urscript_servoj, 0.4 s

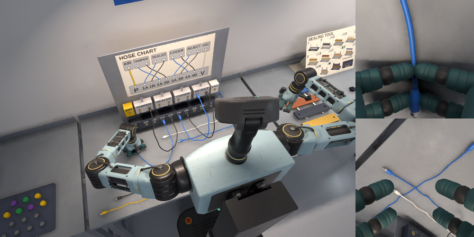R joints 80 110 -78 119 100 -84 -131, 332 -458 222, 10 12 -99, -77 64 0, 40, tips 19 -28 112, 19 28 113, -19 28 112, -19 -28 113. L joints 60 58 -86 88 75 -69 -42, 464 325 -9, -2 0 -100, -27 96 0, 0, tips 19 7 109, 19 -8 108, -19 -11 108, -19 12 108. Torso joints 789. Base. Camera -203 256 1115, 58 -17 -80, -32 -95 -4
servoj([1.4034, 1.9178, -1.3662, 2.0694, 1.7455, -1.4707, -2.2904]) # right
rq_move(163) # right
set_thumb([0.019, -0.028, 0.112]) # right
set_index([0.019, 0.028, 0.113]) # right
set_middle([-0.019, 0.028, 0.112]) # right
set_ring([-0.019, -0.028, 0.113]) # right
servoj([1.0472, 1.0090, -1.5065, 1.5302, 1.3095, -1.1993, -0.7402]) # left
rq_move(255) # left
set_thumb([0.019, 0.007, 0.109]) # left
set_index([0.019, -0.008, 0.108]) # left
set_middle([-0.019, -0.011, 0.108]) # left
set_ring([-0.019, 0.012, 0.108]) # left
set_torso([0.789])
set_base([0.000, 0.000, 0.0000])

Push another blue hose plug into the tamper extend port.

servoj([1.4039, 1.9195, -1.3659, 2.0705, 1.7459, -1.4710, -2.2908]) # right
rq_move(162) # right
set_ring([-0.019, -0.028, 0.112]) # right
servoj([1.0662, 1.0330, -1.4958, 1.5699, 1.3168, -1.2300, -0.7296]) # left
set_thumb([0.019, -0.001, 0.102]) # left
set_index([0.019, 0.004, 0.099]) # left
set_middle([-0.019, 0.000, 0.099]) # left
set_ring([-0.019, 0.000, 0.099]) # left
set_base([0.000, 0.000, -0.0001])
